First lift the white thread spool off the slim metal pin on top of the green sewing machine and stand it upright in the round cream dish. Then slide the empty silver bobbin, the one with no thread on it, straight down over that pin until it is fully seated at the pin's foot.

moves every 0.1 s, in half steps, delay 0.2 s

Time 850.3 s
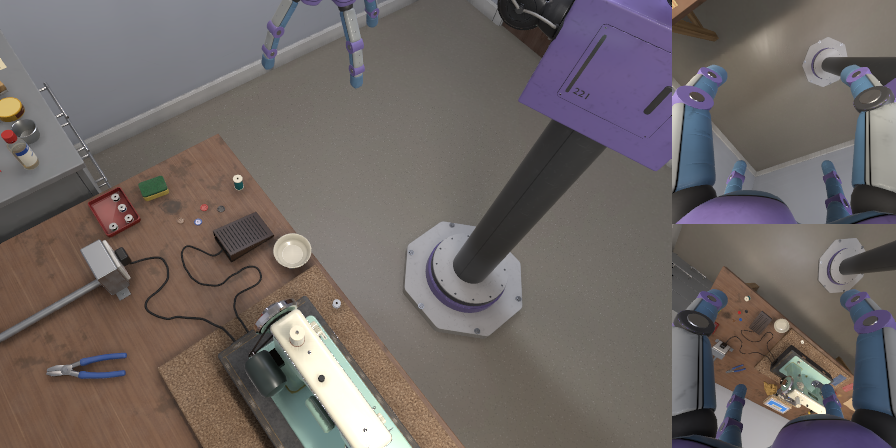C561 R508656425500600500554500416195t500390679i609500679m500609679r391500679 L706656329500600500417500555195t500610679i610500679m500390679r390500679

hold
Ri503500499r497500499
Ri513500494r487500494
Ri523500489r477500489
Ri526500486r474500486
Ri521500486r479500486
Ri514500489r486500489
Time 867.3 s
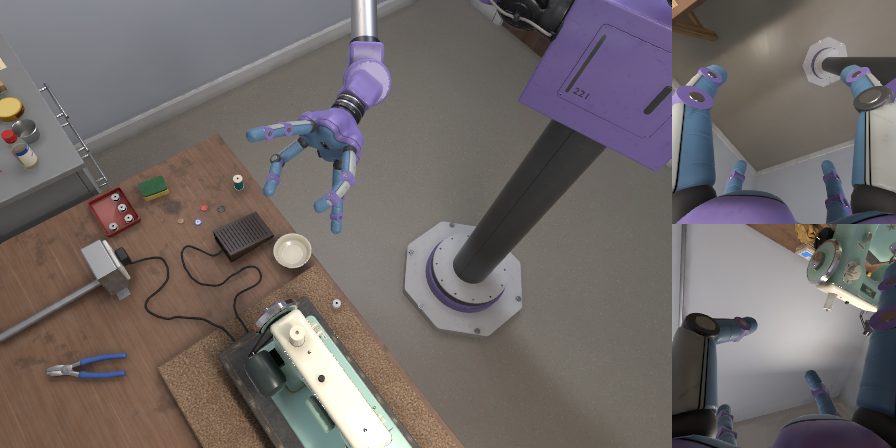C561 R498688363452518414572452450106t500437679i646500657m500563679r354500658 L706656329500600500417500555195t500610679i610500679m500390679r390500679

hold
R498508504496502495500t500503500m500497500
R496514507489504490500t500505499i499500501m500493499r501500501
R494518511489504487500t500503500i499500500m500497500r499500500
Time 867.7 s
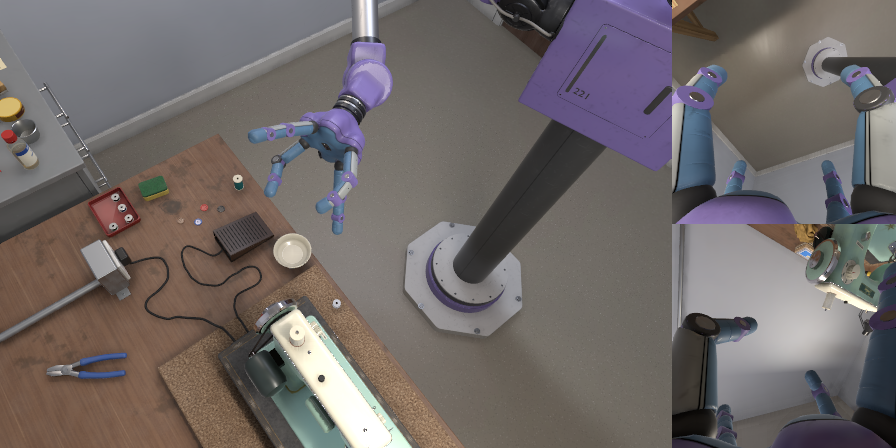C561 R499688362453518414572452450106t500437679i646500657m500563679r354500658 L706656329500600500417500555195t500610679i610500679m500390679r390500679

R493516512490504485500t500507499i498500502m500490498r502500502
R494522511487504482500t500503501i501500499m500498501r500500499
R497532510483506477500t500505499i499500501m500492499r501500501
R497536510480508474500t500502501i500500499m500499501r498500498
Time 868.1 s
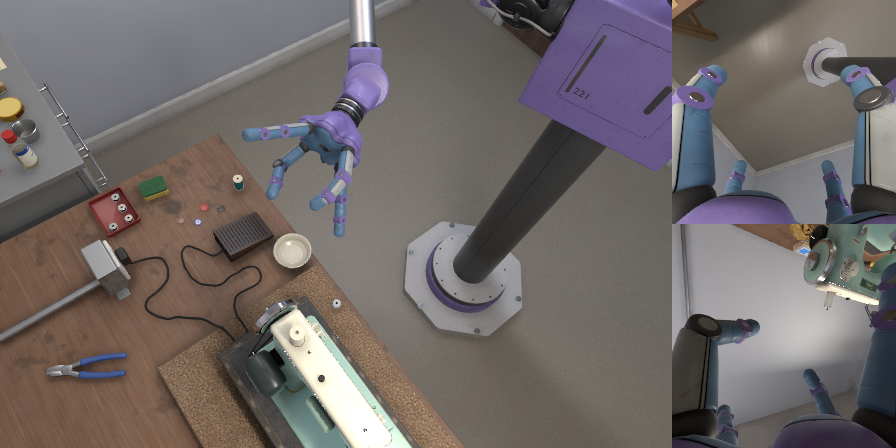C561 R498691364451516414566442452095t500442678i645500658m500557678r354500658 L706656329500600500417500555195t500610679i610500679m500390679r390500679

R500532509481506476500t500505499i500500499m500492499r498500498
R502528505483506480500t500499501i503500497m500501501r497500497
R504528502484506478500t500501500m500499500
R508532502482506475500m500502501r495500496
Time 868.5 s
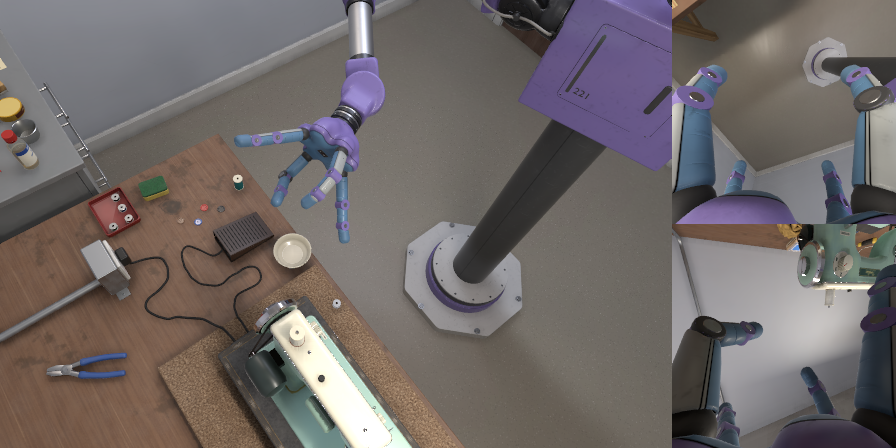C561 R497698366450513415552426458085t500447678i641500662m500551678r357500660 L706656329500600500417500555195t500610679i610500679m500390679r390500679

R508528502483506477500
R506516501r497500497
Ri505500496
R500500500500500500500
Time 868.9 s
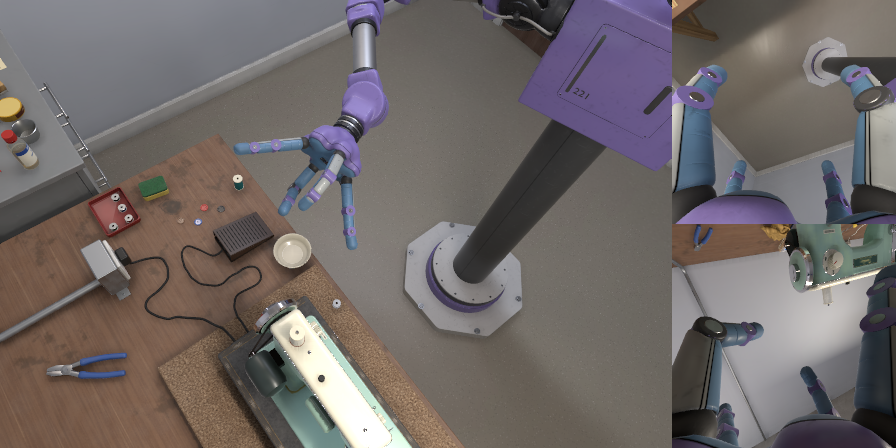C561 R498704367448511415537413466084t500448679i641500662m500552679r355500658 L706656329500600500417500555195t500610679i610500679m500390679r390500679

Ri505500496
R498498499502500501500i502500498
R499496497505502503500
R501494494507504504500t500501500m500497499
